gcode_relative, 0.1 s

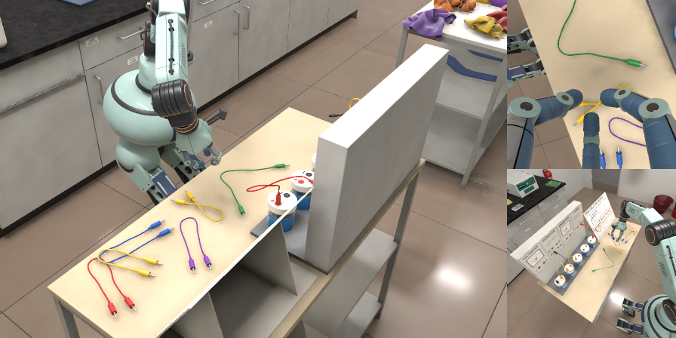R 384 -388 165, 6 42 -91, 50 -80 -34, 22, tips 0 -19 146, 17 10 147, -16 9 147. Base. Camera 1004 -1303 984, -37 70 -61, 88 48 2

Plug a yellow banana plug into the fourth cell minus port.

G91 G1 X-5.1 Y-0.2 Z-7.5 A0.0 B1.6 C3.2 S21.5
